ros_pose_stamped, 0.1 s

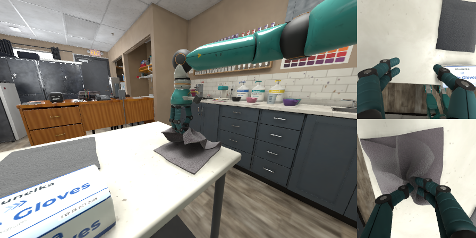R 496 -344 937, -1 3 -100, -8 100 3, 0, tips 0 -13 145, 12 4 147, -12 5 147. L 499 291 1117, 29 0 -96, 1 -100 0, 70, tips 0 44 146, 12 -42 147, -12 -43 147. Head -40 14. Camera 179 -60 1083, 74 -63 -25, -65 -76 0
right_pose: {position: {x: 0.4959, y: -0.3437, z: 0.9372}, orientation: {x: 0.038, y: -0.999, z: -0.013, w: 0.003}}
right_gripper: {position: 0.0004}
right_thumb: {thumb_x: 0.0000, thumb_y: -0.0127, thumb_z: 0.1454}
right_index: {index_x: 0.0115, index_y: 0.0043, index_z: 0.1473}
right_middle: {middle_x: -0.0115, middle_y: 0.0052, middle_z: 0.1471}
left_pose: {position: {x: 0.4988, y: 0.2909, z: 1.1166}, orientation: {x: -0.989, y: -0.004, z: -0.149, w: 0.002}}
left_gripper: {position: 0.0699}
left_thumb: {thumb_x: 0.0000, thumb_y: 0.0442, thumb_z: 0.1457}
left_index: {index_x: 0.0115, index_y: -0.0425, index_z: 0.1469}
left_middle: {middle_x: -0.0115, middle_y: -0.0431, middle_z: 0.1467}
head: {pan: -0.702, tilt: 0.249}

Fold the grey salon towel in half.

right_pose: {position: {x: 0.4964, y: -0.3494, z: 0.9432}, orientation: {x: 0.038, y: -0.999, z: -0.010, w: 0.000}}
right_gripper: {position: 0.0000}
right_thumb: {thumb_x: 0.0000, thumb_y: 0.0039, thumb_z: 0.1380}
right_index: {index_x: 0.0115, index_y: -0.0099, index_z: 0.1407}
right_middle: {middle_x: -0.0115, middle_y: -0.0082, middle_z: 0.1407}
left_pose: {position: {x: 0.4988, y: 0.2910, z: 1.1165}, orientation: {x: -0.989, y: -0.004, z: -0.149, w: 0.002}}
left_gripper: {position: 0.0697}
left_thumb: {thumb_x: 0.0000, thumb_y: 0.0445, thumb_z: 0.1457}
left_index: {index_x: 0.0115, index_y: -0.0428, index_z: 0.1469}
left_middle: {middle_x: -0.0115, middle_y: -0.0427, middle_z: 0.1467}
head: {pan: -0.699, tilt: 0.248}
